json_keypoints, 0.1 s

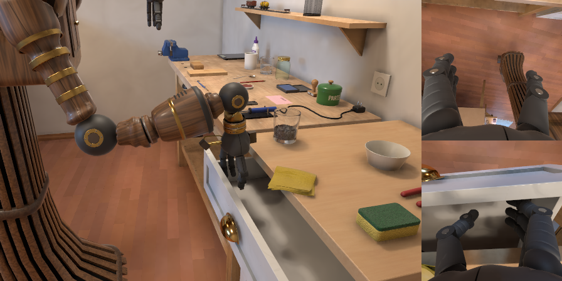R 563 -337 843, 9 0 -100, 0 100 0, 50, tips 0 -34 145, 23 34 147, 0 33 147, -23 33 146. L 436 371 1191, 0 0 -100, 0 -100 0, 126, tips 0 76 145, 23 -74 147, 0 -74 147, -23 -74 147. Camera 280 -1101 1315, 24 88 -41, 97 -25 1
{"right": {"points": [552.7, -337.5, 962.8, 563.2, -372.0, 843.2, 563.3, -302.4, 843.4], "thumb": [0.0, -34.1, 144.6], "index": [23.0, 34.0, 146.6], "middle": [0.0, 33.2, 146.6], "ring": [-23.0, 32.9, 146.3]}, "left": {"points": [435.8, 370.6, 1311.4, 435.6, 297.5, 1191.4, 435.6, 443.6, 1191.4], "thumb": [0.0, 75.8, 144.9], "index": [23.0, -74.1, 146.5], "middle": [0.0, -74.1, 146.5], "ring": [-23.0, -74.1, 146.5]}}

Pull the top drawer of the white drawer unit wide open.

{"right": {"points": [534.8, -338.0, 961.8, 545.1, -368.8, 842.2, 544.9, -307.1, 842.2], "thumb": [0.0, -30.0, 144.6], "index": [23.0, 29.0, 146.6], "middle": [0.0, 28.8, 146.6], "ring": [-23.0, 28.5, 146.2]}, "left": {"points": [434.8, 370.3, 1311.9, 434.7, 297.2, 1191.9, 434.8, 443.3, 1191.9]}}
